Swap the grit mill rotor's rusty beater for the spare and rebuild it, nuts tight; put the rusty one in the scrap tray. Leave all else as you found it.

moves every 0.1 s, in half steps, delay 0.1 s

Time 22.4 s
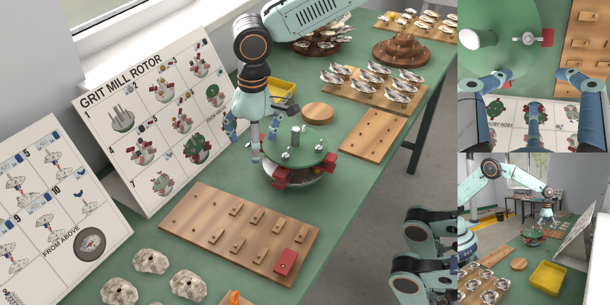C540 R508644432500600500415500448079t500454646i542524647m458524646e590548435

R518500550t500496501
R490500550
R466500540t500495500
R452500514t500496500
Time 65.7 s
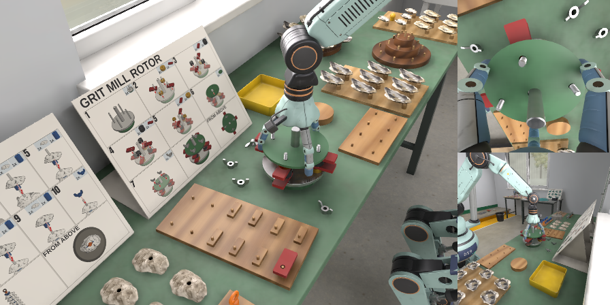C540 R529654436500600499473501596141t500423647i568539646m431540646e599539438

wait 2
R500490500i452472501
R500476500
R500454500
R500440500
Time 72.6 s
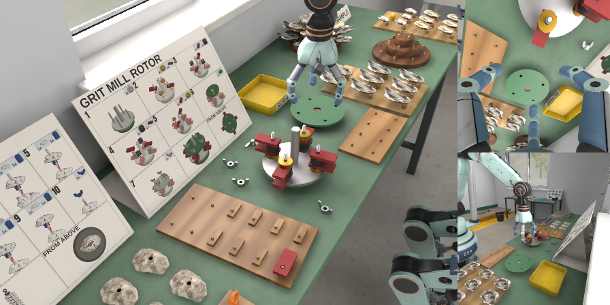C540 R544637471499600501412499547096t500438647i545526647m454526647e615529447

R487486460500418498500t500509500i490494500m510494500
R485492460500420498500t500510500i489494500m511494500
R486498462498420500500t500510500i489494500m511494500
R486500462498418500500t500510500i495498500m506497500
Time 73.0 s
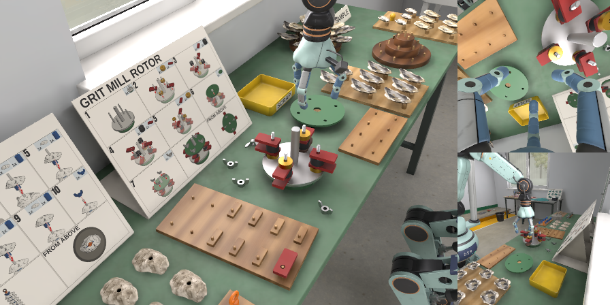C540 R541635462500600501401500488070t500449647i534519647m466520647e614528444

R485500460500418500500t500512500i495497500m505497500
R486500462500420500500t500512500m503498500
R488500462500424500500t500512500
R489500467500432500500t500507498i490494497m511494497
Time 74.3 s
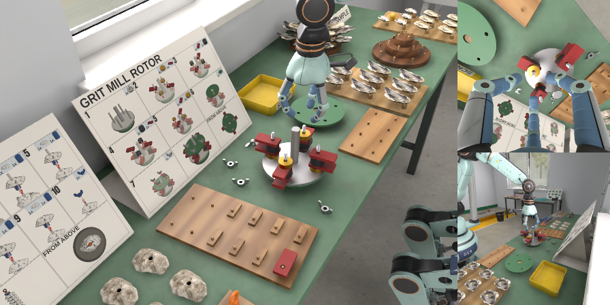C540 R536636449500600500451500413046t500469647i527515647m474515647e611530441

R500530500
R500546500
R500554500
R500548500
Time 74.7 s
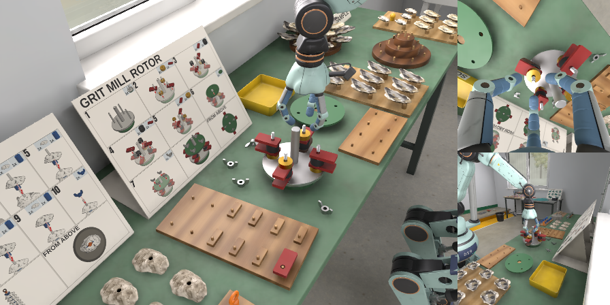C540 R536646449500600500451500413046t500469647i527515647m474516647e607532442

R500536500
R500528500
R500522500
R500510500
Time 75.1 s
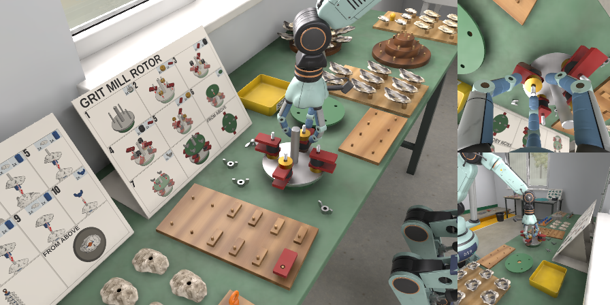C540 R536652449500600500451500413046t500469647i527515647m474516647e604535442

hold
R500500500
hold
Rt500506500i494497500m505497500
Rt500512500i489494500m511494500
Rt500513500i489494500m511493500
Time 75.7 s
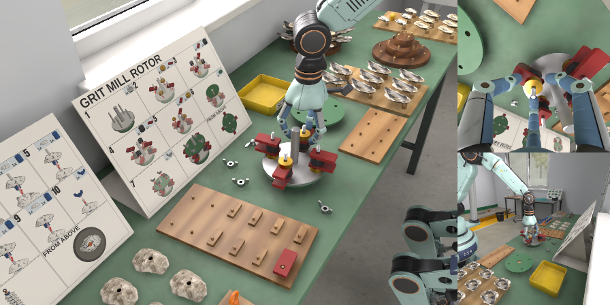C540 R536652449500600500451500413037t500474647i523513647m477513647e604535442

Rt500503499i496498499m504497499
Rt500505497i493496496m507496496
Rt500509495i489493493m512493493
Rt500511495i488493493m513492493
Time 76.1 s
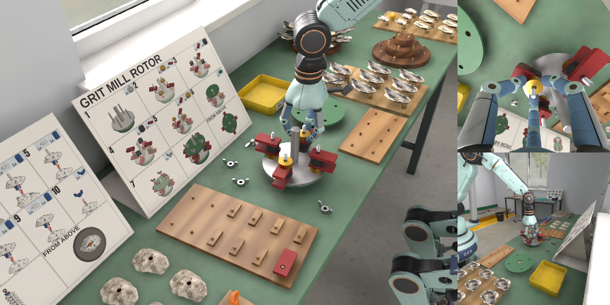C540 R536652449500600500451500413027t500478646i518510646m482511646e604535442

R500500500t500510496m512493494
R500498500i489494495
R500490500t500506498i493497498m508495497
R500476500
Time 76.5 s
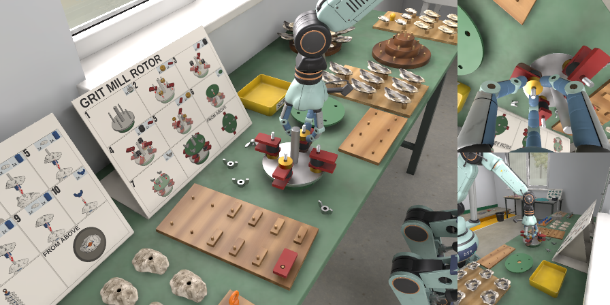C540 R536651449500600500451500413026t500479646i518510645m482510646e604535442

R498460500m508495496
R502446498500502500500i492496497
R513436494498514500500t500508497i491495496m510494495
R530434487498532500500i490494495m511494495
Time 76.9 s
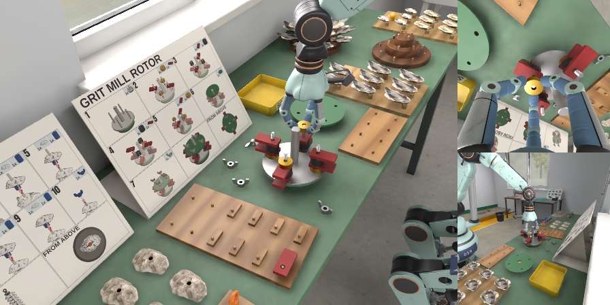C540 R537642449500600500450500414026t500479646i518510646m482510646e610530441

R551458477500554498500t500510496i488494494m512493494
R566486471500570498500
R576498467500580500500
R578498467500582500500
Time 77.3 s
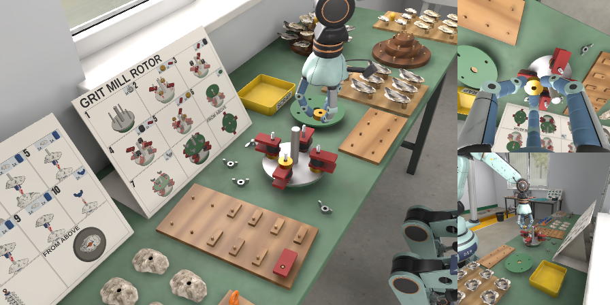C540 R548635443500600500418500443025t500479646i518510646m482511646e623523439

R576498467500578498500
R566502469498570498500
R543522479498546498500
R519542491500520498500
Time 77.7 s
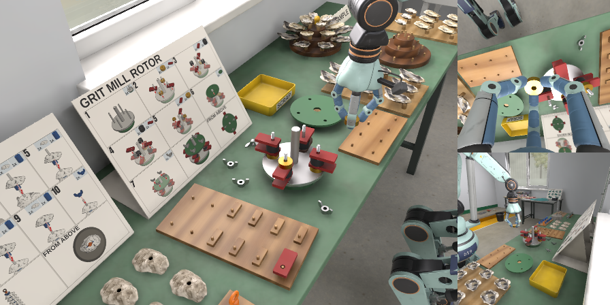C540 R563635436499600500400499493025t500479646i518510646m482511646e632519438

R504556497500508498500
R500558500
R500556502
R500558500
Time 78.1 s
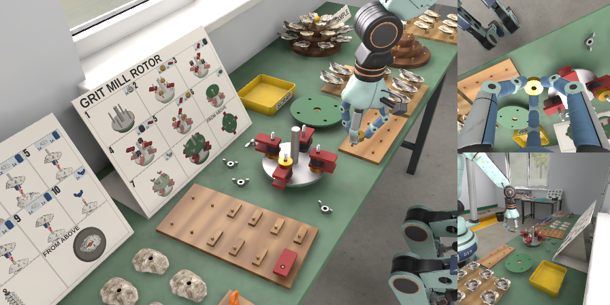C540 R565649436500600500400500499025t500479646i518510646m482511646e624523438

R500556500
R500556500
R502556500
R502556500
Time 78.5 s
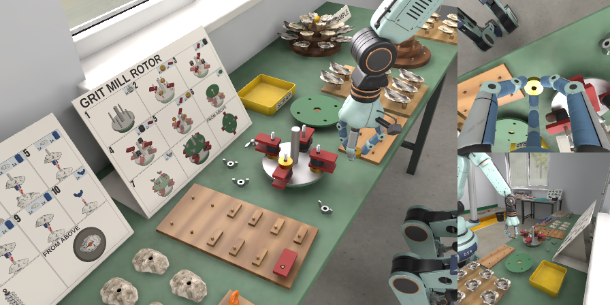C540 R564660436500600500400500499025t500479646i518510646m482511646e614528439

R500546502
R498536502
R500520500
R500506500
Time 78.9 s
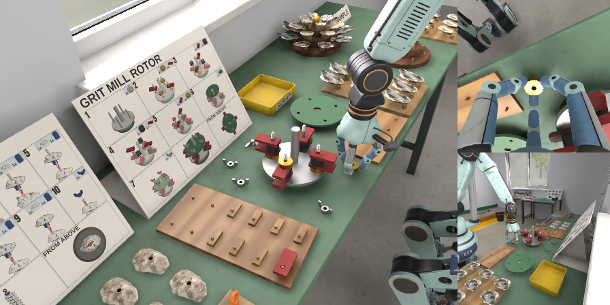C540 R565669436500600500400500499025t500479646i518510646m482511646e608532439

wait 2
Rt500507497i491495496m509494495
R500500500t500502499i497498499m503498499
Rt500499500i501501500m499501500
Rt500497500i503502500m497502500
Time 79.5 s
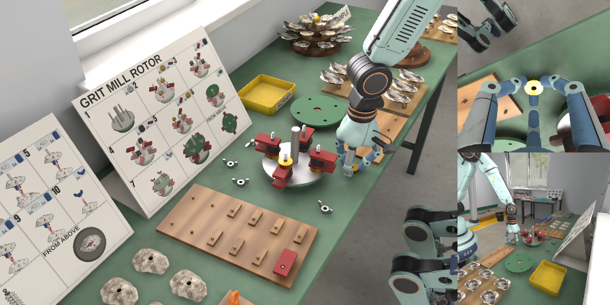C540 R565670436500600500400500499027t500478646i518510646m481511646e608532439

Rt500495500i504503500m496503500
Rt500488500i511506500m489506500
Rt500490500i509505500m491505500
hold
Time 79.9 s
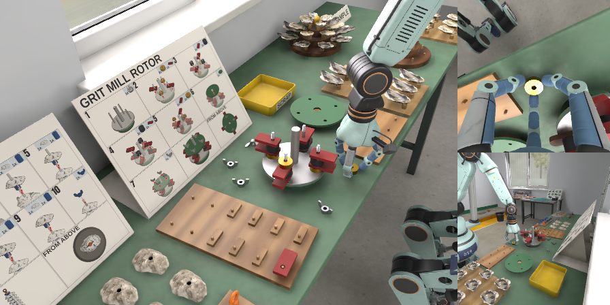C540 R565670436500600500400500499042t500470646i525514646m475515646e608532439

Rt500498500i503502500m498501500
hold
R500496500
R500478500
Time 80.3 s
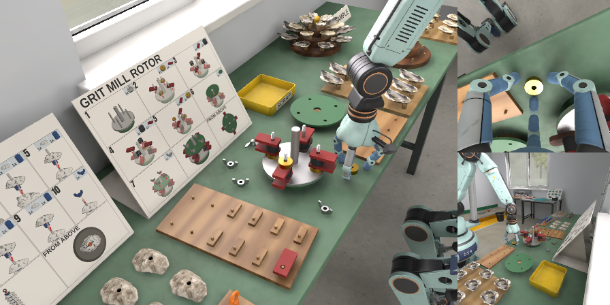C540 R565669436500600500400500499052t500466646i529517646m471517646e608531439

R500454498
R502430500
R500414502
R500410502
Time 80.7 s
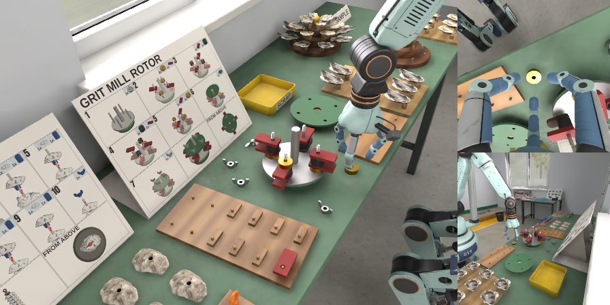C540 R565655436500600500400500499052t500466646i529517646m471517646e619525438

R500410500500498500500
R496412501500490500500
R492422503500480500500
R483454509500454498500
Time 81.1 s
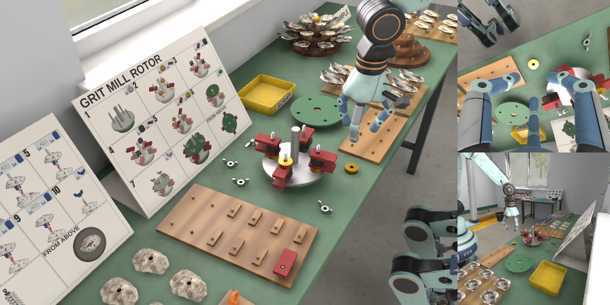C540 R564635437499600500401499487052t500466646i529517646m471517646e632519438

R476486514502430498500
R470500517502418500500
R472500517500416500500
R472500517500416500500
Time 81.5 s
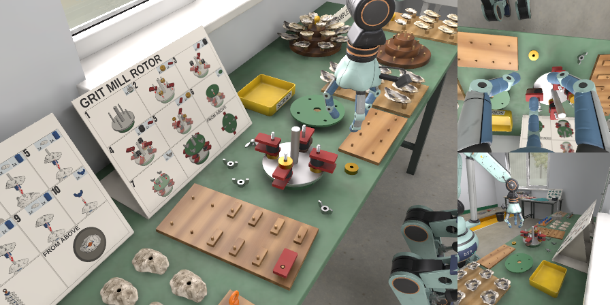C540 R558635440500600500426500433052t500466646i529517646m471517646e629521438

R470500515500416500500
R470500515500416500500
R474502516500418500500
R472500517500418502500
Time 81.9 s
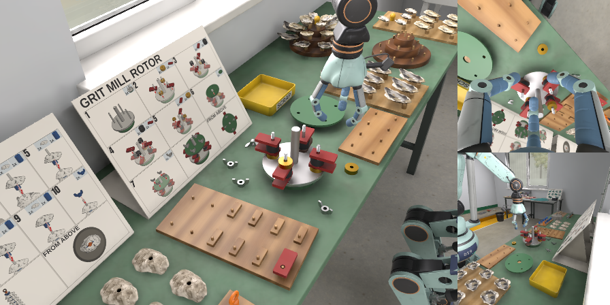C540 R552635444500600499479500402052t500466646i529517646m471517646e624523439

R472500517500416502500
R472500515502416500500
R472500515502416500500
R472500517500416500500
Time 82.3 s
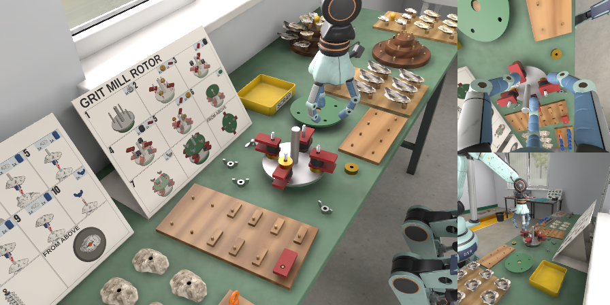C540 R546635447500600500540500409052t500466646i529517646m471517646e619525440

R472500517500418502500
R474502514500422502500
R478502514500430500500
R484506511500448500500
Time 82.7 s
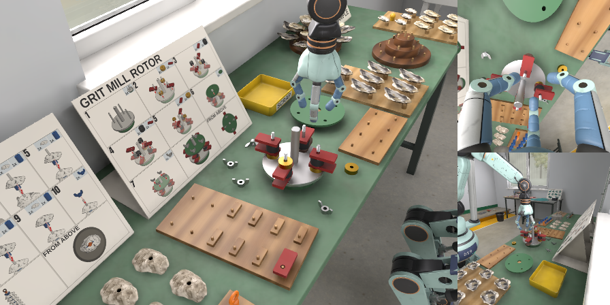C540 R541635451500600500582500443052t500466646i529517646m471517646e615528441

R489508506500468502500
R494506503500484502500
R498502500500496500500
hold
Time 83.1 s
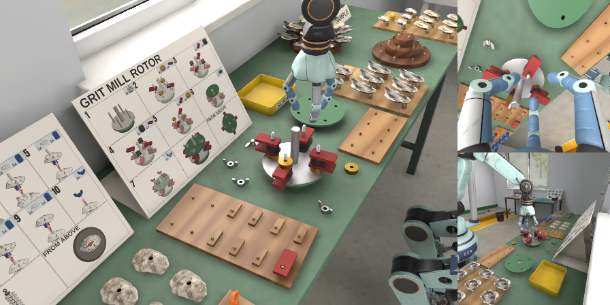C540 R539636451500600500588500452052t500466646i529517646m471517646e613529442

hold
hold
R502516500
R502536500
R500554502
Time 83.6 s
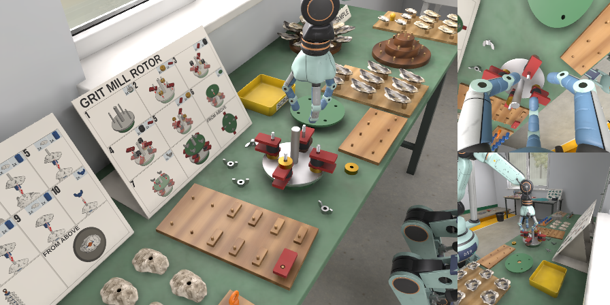C540 R540639451500600500588500452052t500466646i529517646m471517646e612530442

R500562502
R500558500
R500542500
R500530500
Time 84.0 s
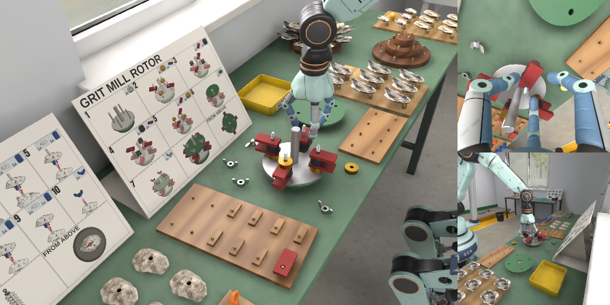C540 R540651451500600500588500452052t500466646i529517646m471517646e606534443

R500524500
R500514500
hold
hold
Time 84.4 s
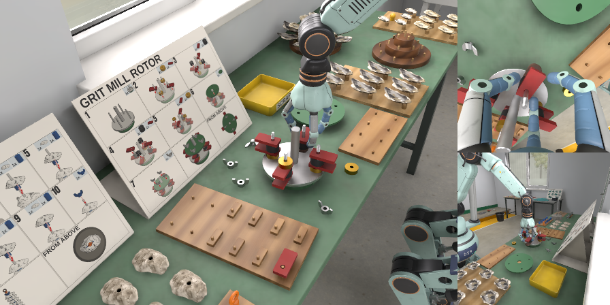C540 R540655451500600500587500452052t500466646i529517646m471517646e604535443

hold
Rt500511500i491494500m510494500
Ri490494500
Rt500511500i490494500m510494500
Rt500501499i499499499m501499499
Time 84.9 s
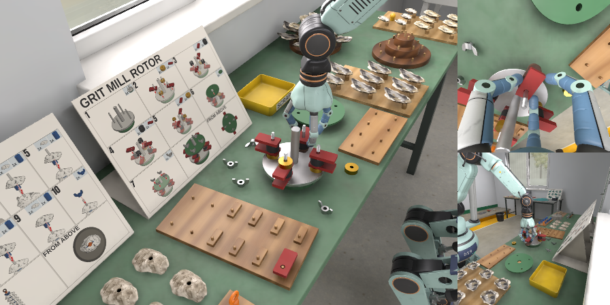C540 R540655451500600500587500452037t500473647i523514647m478513647e605535443

R500500498t500505497i496496497m504497497
Rt500509496i492493495m508493495
Rt500512496i490492495m510492495
Rt500513496i491492496
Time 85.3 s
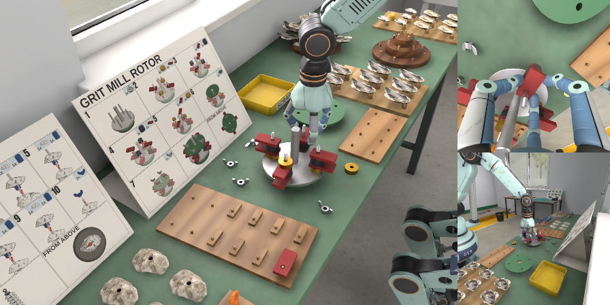C540 R540655451500600500587500452032t500473646i520513645m481512645e604535443

Rt500513495i493492497m506493497
Ri495492497m505493497
R500492500t500512495i496492497m504492497
R500476500
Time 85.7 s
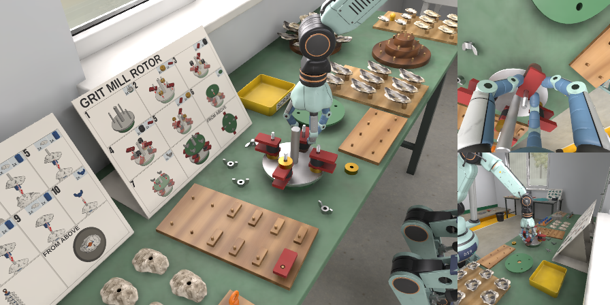C540 R539654451500600500587500451030t500473646i518512645m483512644e605535443

R500456500
R502436500i497491497
R510428496500504500500m503492498
R522426488500512500500
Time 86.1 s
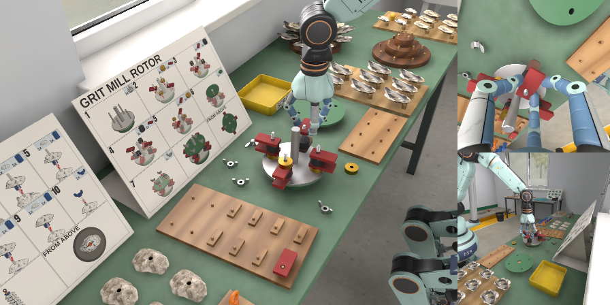C540 R540642451500600500587500450030t500473646i518511644m483511644e611530442

R544446474500526500500
R568474460500540498500t500513495i498491498m502492498
R585494451500546498500
R591498450500550498500
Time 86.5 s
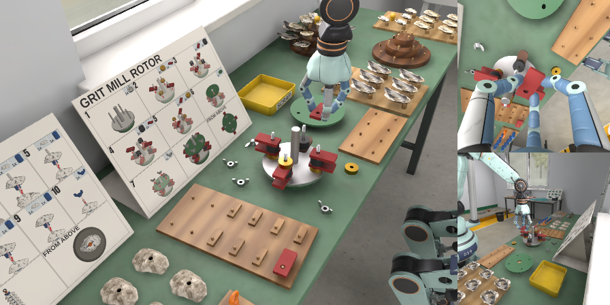C540 R551635445500600500574500433030t500473646i518511645m483511645e625522439

R578506457500544500500i499491498m501491498
R556520468500530500500
R531532481498518498500
R513542492
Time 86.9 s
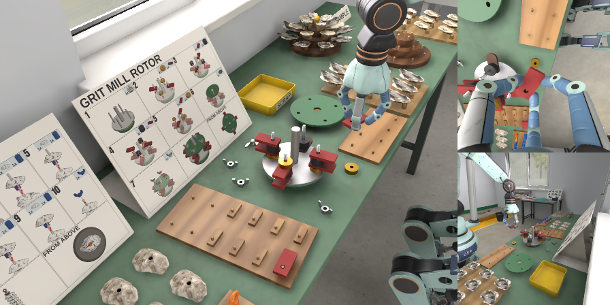C540 R566639436499600500552501414030t500473647i518511645m483511645e633519438

R504546497
R500546500
R500546500
R500546502
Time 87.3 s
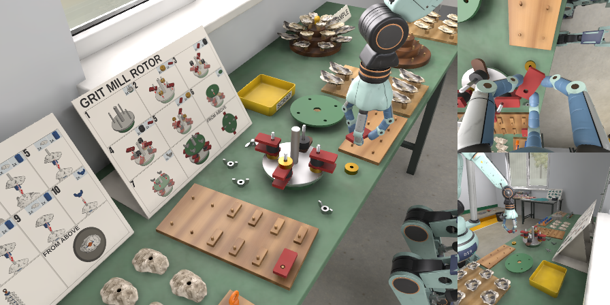C540 R567649435500600500551500414030t500473647i518511645m483511645e625522438

R500546502
R500546500
R500546498
R500548498
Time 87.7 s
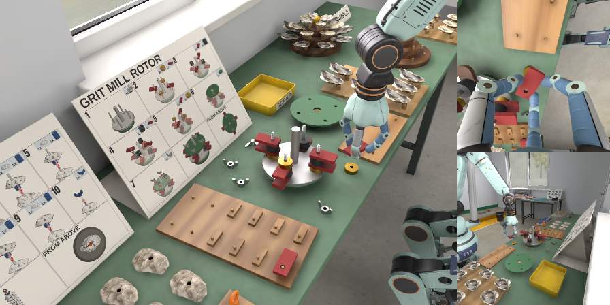C540 R567659436500600500551500414030t500473647i518511645m483511645e617526438

R500542500
R500536500
R500524500
R500510500
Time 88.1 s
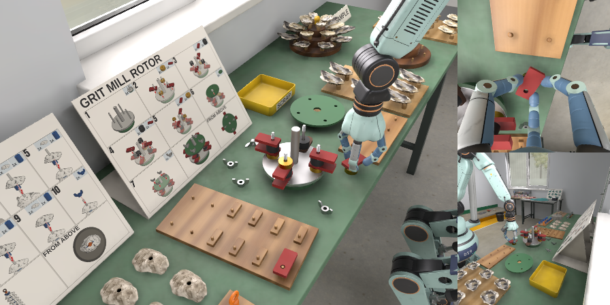C540 R567667435500600500551500414030t500473647i518511645m483511645e611530439

R500502500
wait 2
Rt500507497i499496499m500496499
R500500500t500501500i499500500m501500500
Rt500498500i502501500m498501500
Rt500496500i504502500m496502500
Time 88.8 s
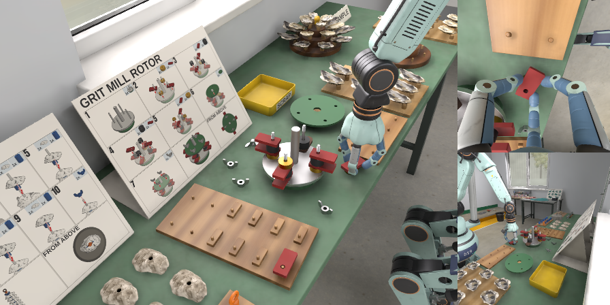C540 R567668435500600500551500414031t500471647i518512645m483511645e610530439

hold
hold
Rt500501500i503501501m496502501
Ri504502501m495502501
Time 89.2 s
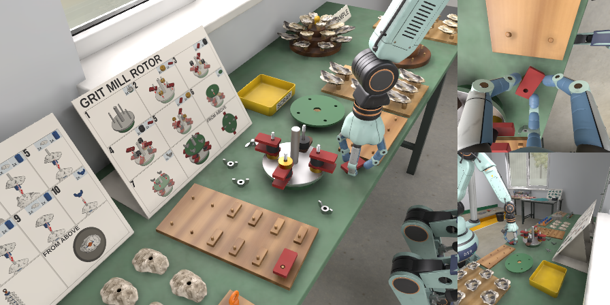C540 R567668435500600500551500414040t500468647i523513645m478513645e611530439

Rt500501500
Ri503502501m496501501
R500488500i502501501m498501501
R500468500
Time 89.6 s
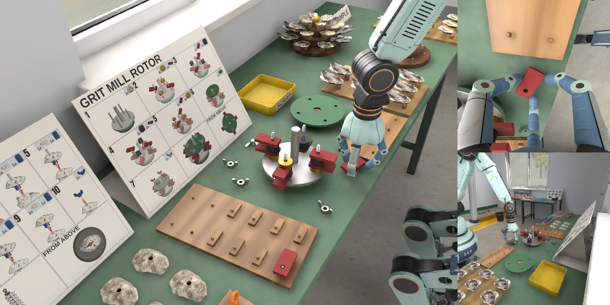C540 R567666435500600500551500414045t500469647i526515646m474515646e611529439

R502444500
R502424500
R500414500
R500412500
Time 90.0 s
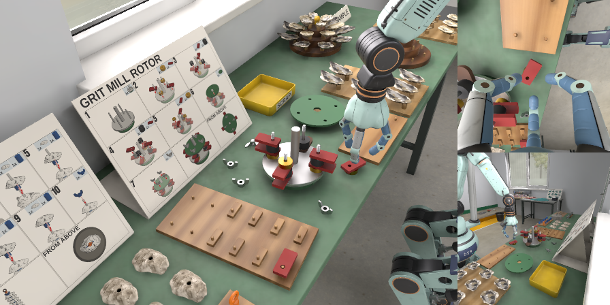C540 R567651435499600500551500414045t500469647i526515647m474515647e624523438

R494418503502506498500
R483424507500516498500
R462444516500536500500
R438476529500560500500
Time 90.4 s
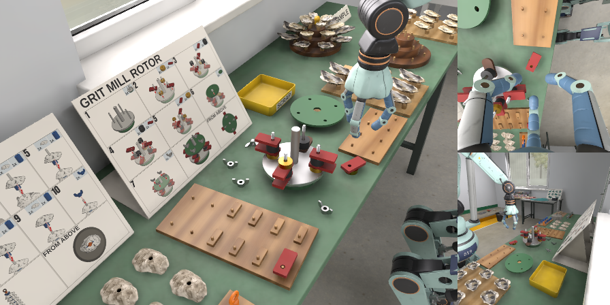C540 R563635437499600500539500408045t500469647i526515647m474515647e632519438

R421496535500576498500
R415502536500582498500
R420502533500578500500
R428500532500572502500
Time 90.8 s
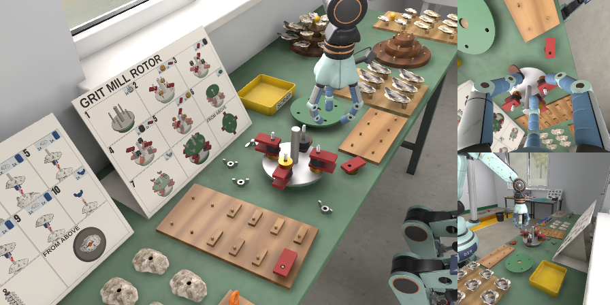C540 R544635445501600500476500403045t500469647i526515647m474515647e618525440

R442502528500558502500
R461508519502538502500
R479508510502520502500
R492504503500508502500
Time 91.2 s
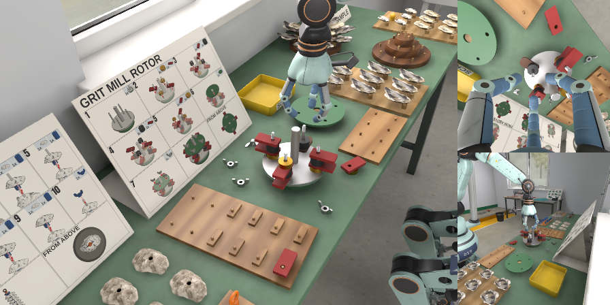C540 R537636449500600500453500412045t500469647i526515647m474515647e611530441

hold
hold
hold
hold
R500520500
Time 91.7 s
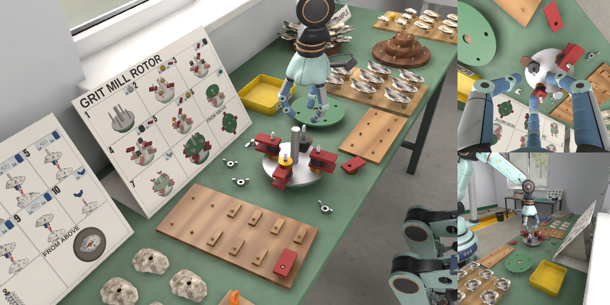C540 R536636449500600500452500412045t500469647i526515647m474515647e611530441

R500542500
R500562500
R498570500
R500564498
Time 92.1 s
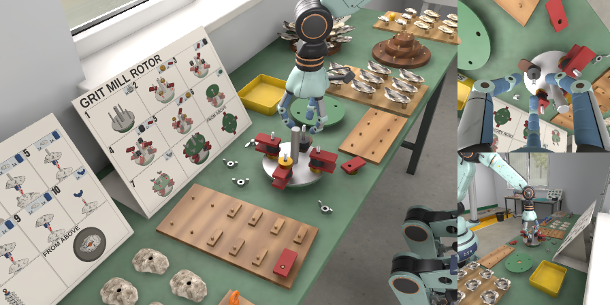C540 R536650449500600500452500412045t500469647i526515647m474515647e606534442

R500554498
R500538500
R502528500
R502514500
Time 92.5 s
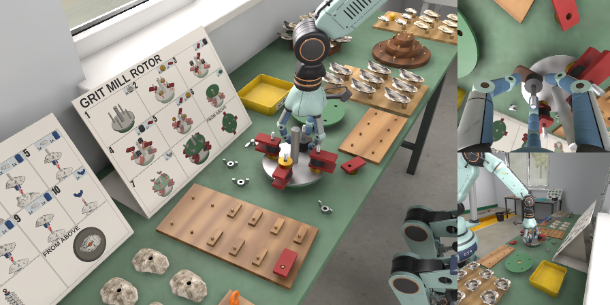C540 R536657449500600500452500412045t500469647i526515647m474515647e602537443

hold
hold
Rt500506500i495497500m505497500
Rt500512500i490494500m510494500
Rt500512500i490494500m510494500
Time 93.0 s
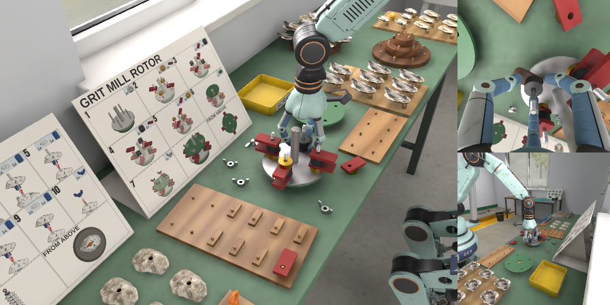C540 R537658449500600500452500412037t500474647i523513647m477513647e601537443

Rt500502499i497498499m503498499
Rt500505498i493496497m507496497
Rt500508496i490494494m511493494
Rt500510496i489494494m512493494
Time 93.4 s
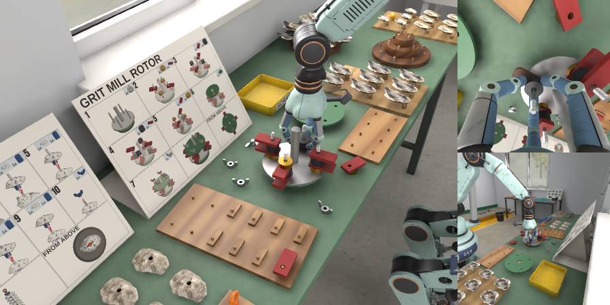C540 R537658449500600500452500412026t500479646i518510646m481511646e601537443

Ri489494495
hold
R500490500
R500476500
